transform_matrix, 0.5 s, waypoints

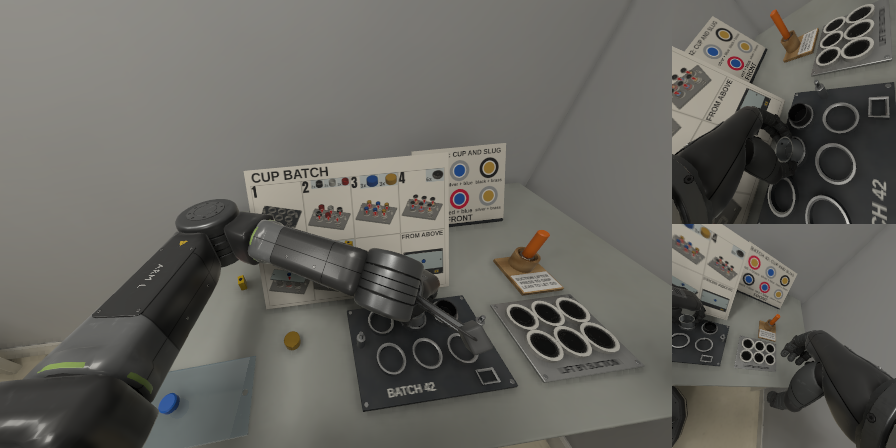R 299 -303 304, 0 0 -100, 100 0 0, 60, tips 15 10 124, 21 85 126, 4 85 125, -12 85 122, -27 83 111. L 410 -38 37, 0 0 -100, -90 44 0, 31, tips 13 -21 124, 25 -68 125, 6 -67 125, -10 -43 56, -22 -42 51. Base. Camera 153 26 464, 72 25 -65, 29 -96 -5
right matrix: 0.000 1.000 -0.001 0.299 1.000 0.000 0.001 -0.303 0.001 -0.001 -1.000 0.304; gripper: 0.060; thumb: 0.015 0.010 0.124; index: 0.021 0.085 0.126; middle: 0.004 0.085 0.125; ring: -0.012 0.085 0.122; little: -0.027 0.083 0.111
left matrix: -0.437 -0.899 0.003 0.410 -0.899 0.437 -0.002 -0.038 0.000 -0.003 -1.000 0.037; gripper: 0.031; thumb: 0.013 -0.021 0.124; index: 0.025 -0.068 0.125; middle: 0.006 -0.067 0.125; ring: -0.010 -0.043 0.056; little: -0.022 -0.042 0.051
base: 0.000 0.000 0.000

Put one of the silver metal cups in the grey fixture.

right matrix: -0.001 1.000 -0.001 0.299 1.000 0.001 0.002 -0.303 0.002 -0.001 -1.000 0.303; thumb: 0.015 0.009 0.124; index: 0.021 0.084 0.126; little: -0.028 0.087 0.109
left matrix: -0.438 -0.898 0.044 0.410 -0.894 0.440 0.080 -0.038 -0.091 -0.005 -0.996 0.037; gripper: 0.017; thumb: 0.018 -0.051 0.115; index: 0.022 -0.052 0.121; middle: 0.006 -0.056 0.121; ring: -0.010 -0.044 0.056; little: -0.021 -0.042 0.051
